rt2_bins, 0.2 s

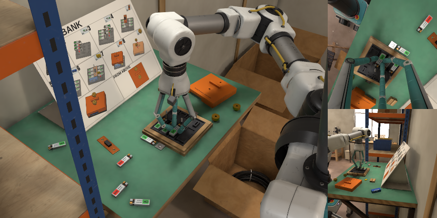R 448 -181 887, 0 0 -100, 100 -6 0, 10, tips 0 -20 199, 5 4 198, -6 4 197. Camera 94 429 1582, 40 -63 -66, -85 -53 -1

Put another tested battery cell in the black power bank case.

0 128 128 127 128 128 130 255 128 128 128 128 128 128 128 128 128
